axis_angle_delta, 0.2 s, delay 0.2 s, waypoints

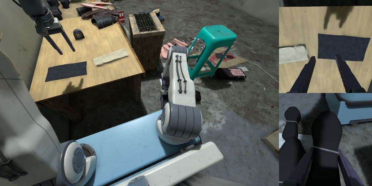R 493 -361 124, -70 18 -69, 26 97 0, 55. L 788 166 577, 12 1 -99, -8 100 0, 50. Camera 225 -24 899, 50 -18 -84, -34 -94 0

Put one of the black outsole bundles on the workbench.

right position: 0.8 -0.9 2.9; rotation: 0.03 0.06 -1.00 5.8; gripper: 4.6
left rotation: -0.03 -0.86 -0.51 0.1
